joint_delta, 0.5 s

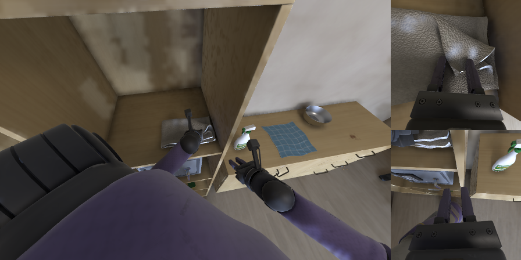R joints 46 39 -91 116 14 -39 -136, 296 25 1301, 43 61 -66, 82 -58 0, 17. L joints -10 9 -4 105 -20 -54 -131, 351 230 1254, 68 30 -66, 51 -85 14, 33. Torso joints 835. Head 35 55. Camera 74 42 1748, 47 33 -82, 57 -82 0

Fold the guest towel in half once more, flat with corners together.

L500501501498502502500495
